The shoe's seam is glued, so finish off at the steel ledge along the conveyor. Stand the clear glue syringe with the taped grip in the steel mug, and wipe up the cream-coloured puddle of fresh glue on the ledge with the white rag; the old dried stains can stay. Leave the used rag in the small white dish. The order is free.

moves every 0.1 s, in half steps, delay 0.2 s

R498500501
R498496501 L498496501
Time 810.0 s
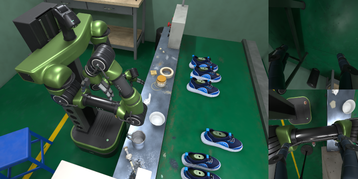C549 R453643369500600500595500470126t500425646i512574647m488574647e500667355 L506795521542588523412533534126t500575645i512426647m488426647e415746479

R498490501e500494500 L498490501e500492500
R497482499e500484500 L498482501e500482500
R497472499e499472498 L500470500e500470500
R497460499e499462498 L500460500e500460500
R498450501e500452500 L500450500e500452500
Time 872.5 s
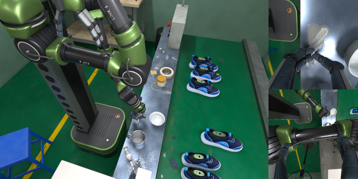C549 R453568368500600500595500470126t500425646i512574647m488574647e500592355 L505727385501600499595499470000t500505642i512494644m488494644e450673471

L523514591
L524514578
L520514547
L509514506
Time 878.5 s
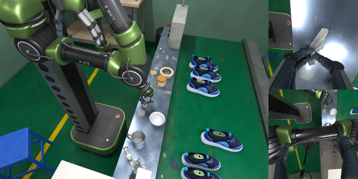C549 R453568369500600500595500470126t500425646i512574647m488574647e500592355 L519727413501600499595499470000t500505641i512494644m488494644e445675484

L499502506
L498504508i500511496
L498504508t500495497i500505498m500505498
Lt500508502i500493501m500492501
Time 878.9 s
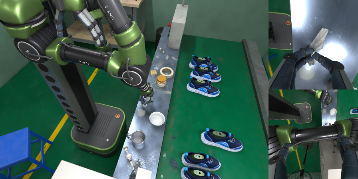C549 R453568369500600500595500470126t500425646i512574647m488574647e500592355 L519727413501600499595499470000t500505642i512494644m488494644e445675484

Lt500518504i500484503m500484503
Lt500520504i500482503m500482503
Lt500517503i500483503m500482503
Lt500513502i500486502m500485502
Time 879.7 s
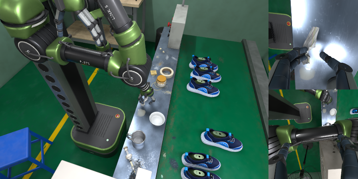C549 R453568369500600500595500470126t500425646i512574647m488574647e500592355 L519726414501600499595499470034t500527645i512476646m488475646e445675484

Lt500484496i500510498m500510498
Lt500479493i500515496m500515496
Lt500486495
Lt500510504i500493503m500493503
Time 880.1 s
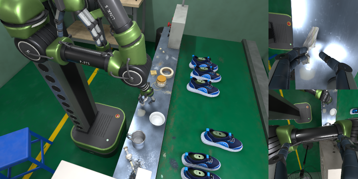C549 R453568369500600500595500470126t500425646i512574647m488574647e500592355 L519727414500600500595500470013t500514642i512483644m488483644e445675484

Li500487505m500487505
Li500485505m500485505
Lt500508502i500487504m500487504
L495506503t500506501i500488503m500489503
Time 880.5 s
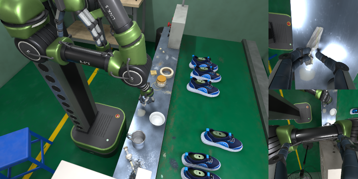C549 R454568369500600500595500470126t500425646i512574647m488574647e500592355 L519726414501600499595499470020t500519644i512482645m488482645e445675484

L496504505t500505501m500490503
L496498505t500501500i500490502
L497488507t500499500m500492502
L500482510
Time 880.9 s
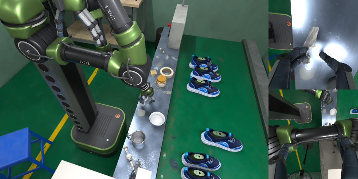C549 R454568369500600500595500470126t500425646i512574647m488574647e500592355 L519726414501600499595499470033t500526646i512475647m488476647e445675484

L505476511i500500501
L510474515t500499500i500506499m500504499
L515476519i500508498m500507498
L517480522
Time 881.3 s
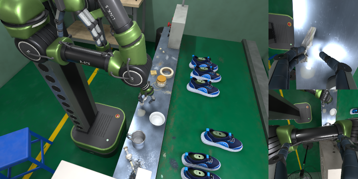C549 R454568369500600500595500470126t500425646i512574647m488574647e500592355 L520723415500600500595500470037t500525646i512471648m488470648e445675485

L518486527m500504499
L517490525
L513494520
L509496513
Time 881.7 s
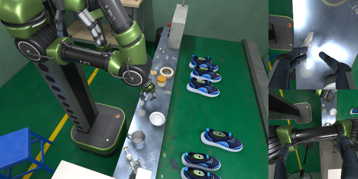C549 R454568369500600500595500470126t500425646i512574647m488574647e500592355 L522721418500600499595499470030t500524646i512477647m488476647e444675485

hold
hold
hold
hold
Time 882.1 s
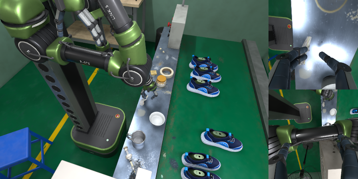C549 R454568369500600500595500470126t500425646i512574647m488574647e500592355 L524720420500600500595499470030t500524646i512477647m488477647e444675485

hold
hold
hold
hold
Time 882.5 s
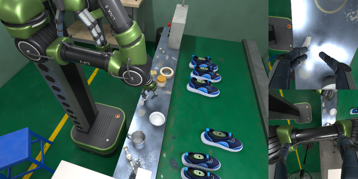C549 R454568369500600500595500470126t500425646i512574647m488574647e500592355 L524720420500600500595499470030t500524646i512477647m488477647e444675485

hold
hold
hold
hold
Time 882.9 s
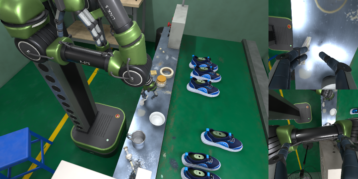C549 R454568369500600500595500470126t500425646i512574647m488574647e500592355 L524720420500600500595499470030t500524646i512477647m488477647e444675485

hold
hold
hold
hold
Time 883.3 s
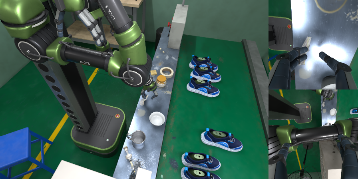C549 R454568369500600500595500470126t500425646i512574647m488574647e500592355 L524720420500600500595499470030t500524646i512477647m488477647e444675485

hold
hold
hold
hold
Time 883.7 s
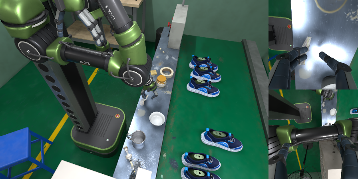C549 R454568369500600500595500470126t500425646i512574647m488574647e500592355 L524720420500600500595499470030t500524646i512477647m488477647e444675485

hold
hold
hold
hold
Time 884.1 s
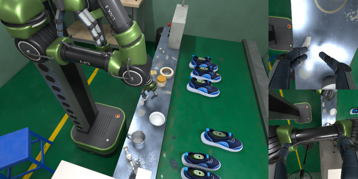C549 R454568369500600500595500470126t500425646i512574647m488574647e500592355 L524720420500600500595499470030t500524646i512477647m488477647e444675485

hold
hold
hold
hold
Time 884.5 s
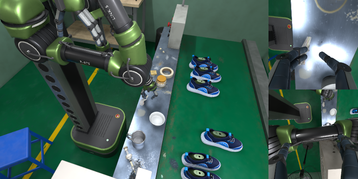C549 R454568369500600500595500470126t500425646i512574647m488574647e500592355 L524720420500600500595499470030t500524646i512477647m488477647e444675485

hold
hold
hold
hold
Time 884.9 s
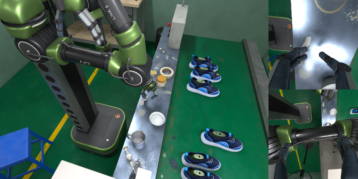C549 R454568369500600500595500470126t500425646i512574647m488574647e500592355 L524720420500600500595499470030t500524646i512477647m488477647e444675485

hold
hold
hold
hold
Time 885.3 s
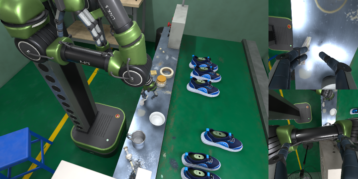C549 R454568369500600500595500470126t500425646i512574647m488574647e500592355 L524720420500600500595499470030t500524646i512477647m488477647e444675485

hold
hold
hold
hold
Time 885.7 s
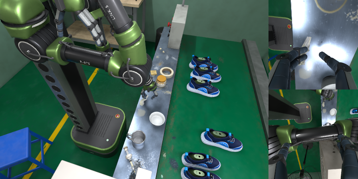C549 R454568369500600500595500470126t500425646i512574647m488574647e500592355 L524720420500600500595499470030t500524646i512477647m488477647e444675485

hold
hold
hold
Lt500499500m500501500
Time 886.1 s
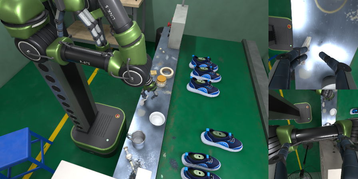C549 R454568369500600500595500470126t500425646i512574647m488574647e500592355 L524720420500600500595499470030t500524646i512477647m488477647e444675485

L497500502t500495500i500505500m500505500
L496502505t500495500
L496504508t500495500i500505500m500505500
L495506513t500495500i500505500m500505500
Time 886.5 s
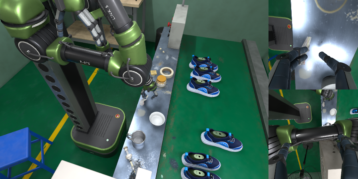C549 R454568369500600500595500470126t500425646i512574647m488574647e500592355 L524720420500600500595499470025t500521646i512479647m488479647e444675485

L493508514t500495500i500505500m500505500
L494510516501498502500t500495500i500505500m500505500
L495508513t500495500i500505500m500505500
L495506511t500499500i500501500m500501500
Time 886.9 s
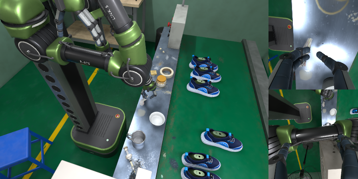C549 R454568369500600500595500470126t500425646i512574647m488574647e500592355 L523721422500600500595499470013t500515646i512485647m488485647e443675486

L497504507500500500500t500495498i500504499m500504499
Lt500499500i500502500m500502500
Lt500496499i500503499m500503499
Lt500493497i500505498m500505498
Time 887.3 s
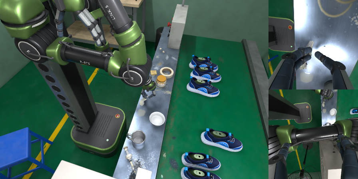C549 R454568369500600500595500470126t500425646i512574647m488574647e500592355 L523723424500600500596500471004t500510645i512489646m488489646e442675487

Lt500501500i500501500m500500501
Li500499501m500499501
hold
L498504501t500502501
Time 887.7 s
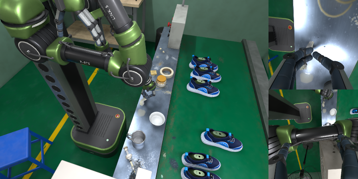C549 R454568369500600500595500470126t500425646i512574647m488574647e500592355 L523723424500600500596500471000t500508644i512491646m488491646e442675487

L498510501
L498516501
L498518501
L498518501
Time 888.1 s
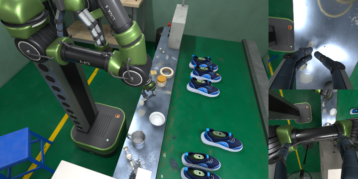C549 R454568369500600500595500470126t500425646i512574647m488574647e500592355 L523724424500600500596500471004t500511645i512490646m488490647e442675487

L498518501
L498516501
L498514501
L497512499
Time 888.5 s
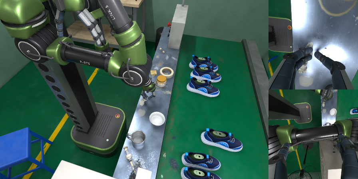C549 R454568369500600500595500470126t500425646i512574647m488574647e500592355 L523726424500600500596500471003t500511645i512490646m488491646e442675487

L496508501
Li500499501m500498501
L497506502t500501501
hold
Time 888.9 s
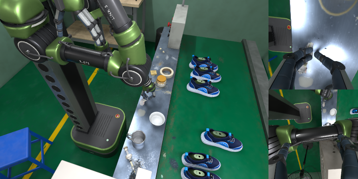C549 R453568369500600500595500470126t500425646i512574647m488574647e500593355 L523726424500600500596500471002t500511645i512491646m488491646e442675487

hold
Lt500501501i500498501
Lm500497501
hold
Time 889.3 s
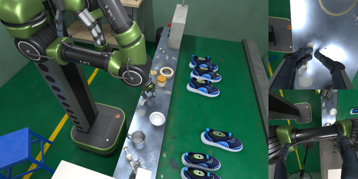C549 R453568369500600500595500470126t500425646i512574647m488574647e500592355 L523726424500600500596500471002t500511645i512491646m488491646e442675487

hold
L496506498500500500500t500502501
L493506490499500496500
L492506484498500494500
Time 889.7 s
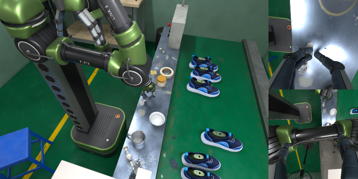C549 R453568369500600500595500470126t500425646i512574647m488574647e500592355 L523726424500600500596500471003t500510645i512491646m488490646e442675487

L490506478499500491500i500498501m500498501
L492506477496500491500t500502501
L490506475496500491500
L492506477496502491500
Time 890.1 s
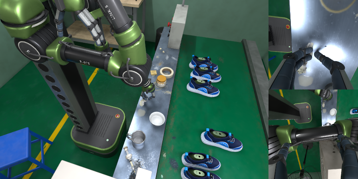C549 R453568369500600500595500470126t500425646i512574647m488574647e500592355 L522726421505600499596495471004t500511646i512491646m488490646e442675488

L490506475498502489500i500497502m500498502
L490506478496500491500t500499500
L490506478498500494500t500499499m500497502
L492506477
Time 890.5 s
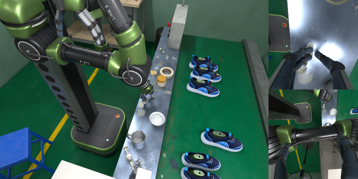C549 R453568369500600500595500470126t500425646i512574647m488574647e500592355 L521726417510599497595490470004t500512646i512491646m488491646e441675488

L490506475m500496502
L490506475i500496502m500495502
L490506475i500495502
L492506477
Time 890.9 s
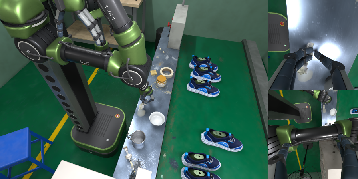C549 R453568369500600500595500470126t500425646i512574647m488574647e500592355 L520726414511599497595488470003t500511645i512491646m488491646e443675487

L492506477m500495502
L490506478
L490506478i500495501
L489506476
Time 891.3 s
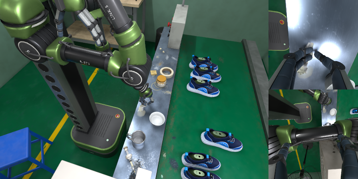C549 R453568369500600500595500470126t500425646i512574647m488574647e500592355 L520726410511599497595488470003t500511645i512491647m488491647e444675485

L490506475m500495501
L492506477m500494502
L492506477
L492506477
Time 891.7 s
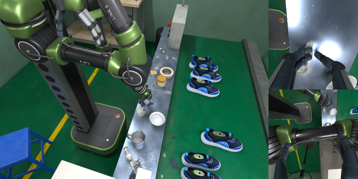C549 R453568369500600500595500470126t500425646i512574647m488574647e500592355 L518726406511599497595488470004t500511645i512489646m488490646e445675483

L490506475i500497502
L492506477
L492506477
L493506476i500497502m500496502
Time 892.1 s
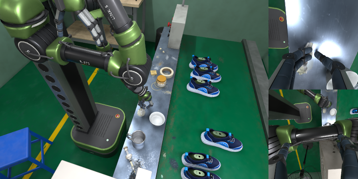C549 R453568369500600500595500470126t500425646i512574647m488574647e500592355 L518726402511599497595488470005t500511645i512489647m488490647e447675481

L493506476i500497502
L493506476
L493506476i500498501
L493506476
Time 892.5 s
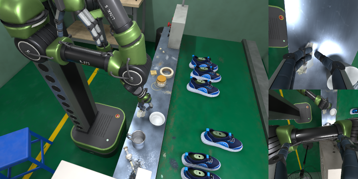C549 R453568369500600500595500470126t500425646i512574647m488574647e500592355 L517726399511599497595488470005t500511645i512490647m488489647e448675478

L493506476
L492504477m500497501
L492506477
L487506477
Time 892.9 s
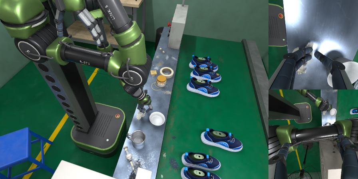C549 R453568369500600500595500470126t500425646i512574647m488574647e500592355 L516726395511599497595489470004t500511645i512490647m488489647e449674476

L485506478
L480506482m500497502
L478506486m500497502
L476506490m500497502
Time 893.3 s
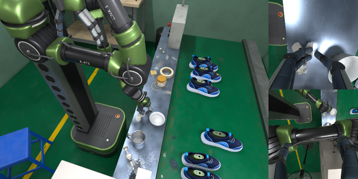C549 R453568369500600500595500470126t500425646i512574647m488574647e500592355 L515726391511599497595488470004t500511645i512490647m488490646e450674473

L473506496
L476508504i500496501
L478508515
L483508521
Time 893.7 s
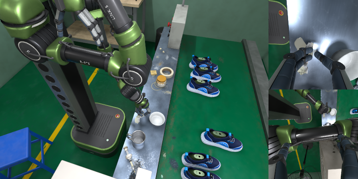C549 R454568369500600500595500470126t500425646i512574647m488574647e500592355 L511726389511599497595488470002t500511645i512491646m488492646e449674474

L488508525i500495502m500493502
L492508527
L494508531i500495502
L499508530m500493503
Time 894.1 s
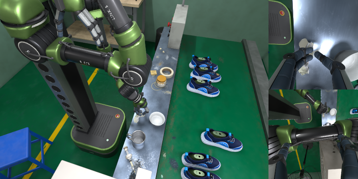C549 R453568369500600500595500470126t500425646i512574647m488574647e500592355 L510726391511599496595488470002t500511645i512491646m488492646e448674476

L501508531i500494503m500493503
L507508529m500493503
L514508524m500493503
L517508518m500493503
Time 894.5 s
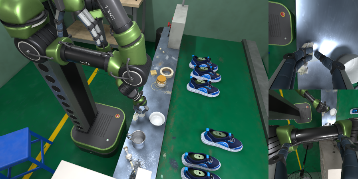C549 R453568369500600500595500470126t500425646i512574647m488574647e500592355 L510726395511599496595488470003t500511645i512491646m488491646e447675479

L521508510
L518508502i500495502
L513506494
L503506486i500498501m500498501
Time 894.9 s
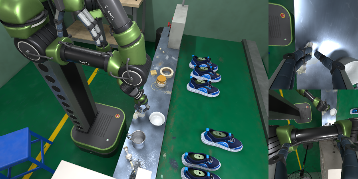C549 R453568369500600500595500470126t500425646i512574647m488574647e500592355 L512726397511599496595489470006t500511645i512488647m488487647e447675479

L497506481
L492506481i500501500m500501500
hold
Lm500500501
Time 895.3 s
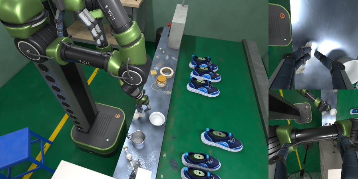C549 R454568369500600500596500470126t500425646i512574647m488574647e500592355 L513726395511599497595489470007t500511645i512487648m488487648e448674477

Li500499500m500500501
Li500499500
Li500499500
Li500500501m500499500
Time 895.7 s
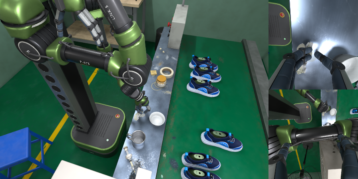C549 R453568369500600500595500470126t500425646i512574647m488574647e500592355 L513726394511599497595489470005t500511645i512489647m488489647e448674476

L499504503i500501500
L498504508m500499500
L499504513499500498500
L498504516
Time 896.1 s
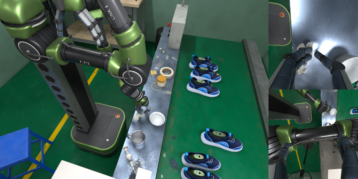C549 R453568369500600500595500470126t500425646i512574647m488574647e500592355 L512726394511599497595489470004t500511645i512490647m488490647e448674477

L498504518m500499501
L499504520i500498501
L499504520
L501504519
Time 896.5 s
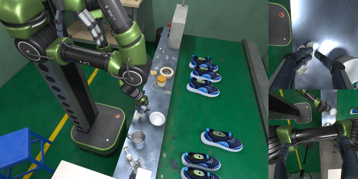C549 R453568369500600500595500470126t500425646i512574647m488574647e500592355 L512726395512599496595488470003t500511645i512491646m488491646e447675479

L501504519
L501506519i500497501m500497501
L501506519
L502504521
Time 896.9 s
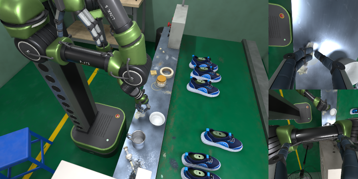C549 R453568369500600500595500470126t500425646i512574647m488574647e500592355 L513726398512599496595488470003t500511645i512491646m488491646e446675480

L502504521m500496502
L503504519i500496502
L503506519
L503506519m500496502
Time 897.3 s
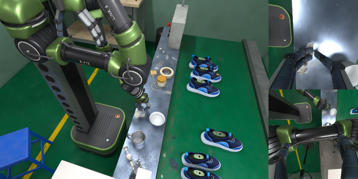C549 R453568369500600500595500470126t500425646i512574647m488574647e500592355 L513726400512599496595488470003t500511645i512491646m488491646e445675482

L503506519i500496502
L503504519m500496502
L503504519
L503506519
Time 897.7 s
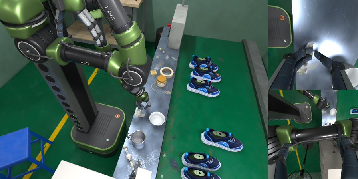C549 R453568369500600500595500470126t500425646i512574647m488574647e500592355 L514726402512599496595488470003t500511645i512491646m488491647e445675483

L503506519i500496501m500496501
L505506521
L505504521
L503504519
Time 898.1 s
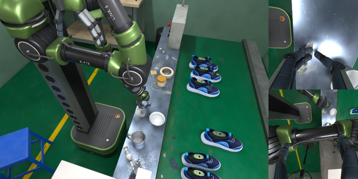C549 R453568369500600500595500470126t500425646i512574647m488574647e500592355 L515726405512599496595488470004t500511645i512490647m488490647e444675484

L503504519
L503506519
L503504519
L503504519i500498501
